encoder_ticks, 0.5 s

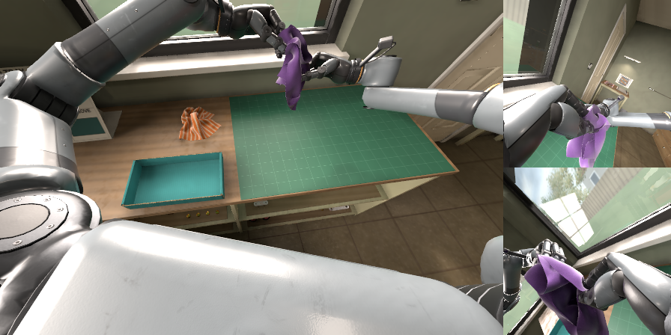R joints 86 58 -110 76 28 60 142, 609 -47 1127, -57 80 -18, 82 58 0, 0, tips 17 37 125, 24 50 125, 6 49 126, -13 48 121. L joints 62 64 -42 105 121 -42 36, 584 14 1210, -34 -82 -47, -90 42 -8, 0, tips 15 -42 124, 24 -54 126, 6 -46 124, -13 -48 121. Torso joints 677. Base. Head 10 60. Camera 116 12 1414, 49 9 -87, 17 -98 0
3029,2704,798,2910,2370,2735,3664,0,17,37,125,24,50,125,6,49,126,-13,48,121,2751,2778,1573,3242,3424,1573,2460,0,15,-42,124,24,-54,126,6,-46,124,-13,-48,121,677,0,0,2048,2162,2731

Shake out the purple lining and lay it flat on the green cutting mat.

3029,2704,798,2910,2370,2735,3664,0,19,55,118,23,40,121,6,43,123,-13,48,121,2751,2778,1573,3242,3424,1572,2460,0,18,-55,119,23,-44,122,6,-46,123,-13,-51,122,677,0,0,2048,2160,2730
